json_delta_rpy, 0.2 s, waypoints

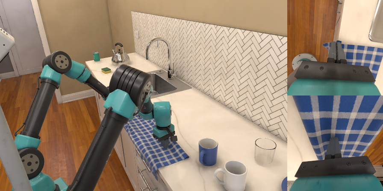R 589 -51 924, 0 0 -100, -99 12 0, 0. L 652 458 933, 18 48 -86, 94 -33 1, 2. Camera -72 -760 1639, 56 71 -42, 76 -65 -9

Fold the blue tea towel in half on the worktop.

{"right": {"position": {"x": 0.1, "y": 0.3, "z": -0.2}, "rotation": {"roll": 0.0, "pitch": 0.1, "yaw": 0.0}}, "left": {"position": {"x": -1.5, "y": 1.3, "z": 0.0}, "rotation": {"roll": 0.2, "pitch": 0.2, "yaw": 0.0}, "grip": 0.25}}
